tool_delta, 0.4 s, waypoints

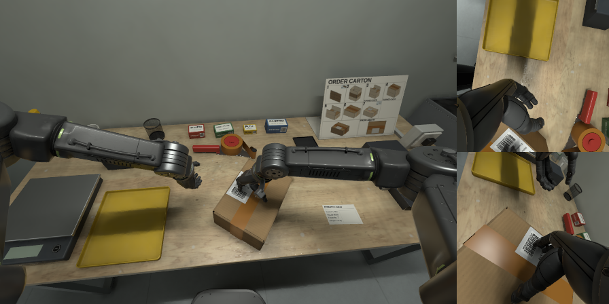R 79 547 292, 25 95 -17, -76 31 57, 81, tips 13 -11 103, 17 88 105, 1 97 103, -10 90 102, -24 88 86. L -111 491 353, 37 54 75, 40 -83 40, 25, tips 12 -20 104, 17 -58 105, 4 -59 105, -11 -59 102, -23 -61 92. Base. Head 0 49. Camera 1559, 0 75 66, 100 0 0

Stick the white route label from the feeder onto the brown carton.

R519499504502501499500t500501501i500502500m506494502r500500500l501501499 L500500500500500500501t500500500i500500500m500500500r500500500l501499500 B500500500 E500500
